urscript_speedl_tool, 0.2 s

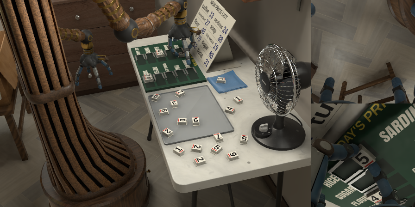R 63 1000 1844, 0 100 0, -98 0 -21, 30, tips 0 -24 178, 140 0 161, 0 25 178, -140 0 161. L -477 1207 1982, 0 100 0, 44 0 -90, 195, tips 0 110 179, 110 0 179, 0 -110 179, -110 0 179. Base. Camera 1774, -5 58 81, 100 8 0

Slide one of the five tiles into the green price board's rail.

speedl(in_tool([0.000, 0.000, 0.000, 0.00, 0.00, 0.00]), a=5) # right
rq_move(211) # right
set_thumb([0.000, -0.092, 0.047]) # right
set_index([0.000, 0.000, 0.000]) # right
set_middle([-0.001, 0.139, 0.072]) # right
set_ring([0.000, 0.000, 0.000]) # right
speedl(in_tool([0.000, 0.000, 0.000, 0.00, 0.00, 0.00]), a=5) # left
rq_move(0) # left
set_thumb([0.000, 0.000, 0.000]) # left
set_index([0.000, 0.000, 0.000]) # left
set_middle([0.000, 0.000, 0.000]) # left
set_ring([0.000, 0.000, 0.000]) # left
set_base([0.000, 0.000, 0.00])
